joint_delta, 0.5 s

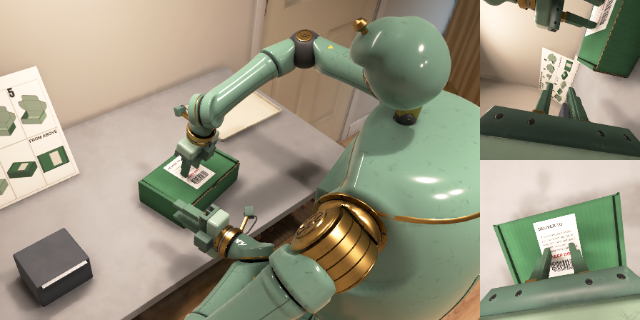R joints 97 12 -108 86 103 -82 104, 516 -25 86, 21 -1 -98, -5 -100 0, 34. L joints 39 43 -90 129 -25 -102 35, 424 138 128, 100 -5 -1, -1 1 -100, 28. Torso joints 362. Base. Camera -27 719 954, 35 -65 -67, -84 -54 8

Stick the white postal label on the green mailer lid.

R526515485609492491595501 L513583497530489539527505 B500500500
